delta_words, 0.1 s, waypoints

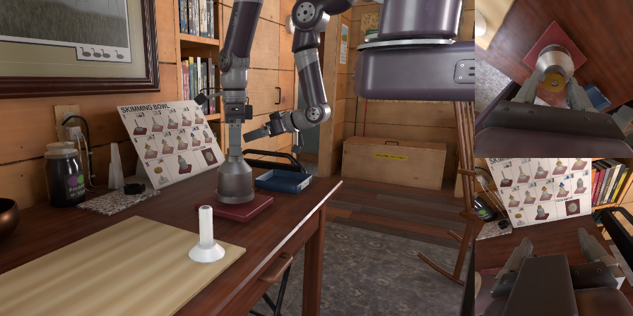R 58 176 1064, -79 37 49, 52 0 85, 94. L -8 174 837, 0 100 -1, -4 1 100, 56. Base. Camera 1103, 0 23 97, 100 1 0

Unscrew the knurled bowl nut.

R away 1 tipaway 0 L right 0 ccw 1 B501499499
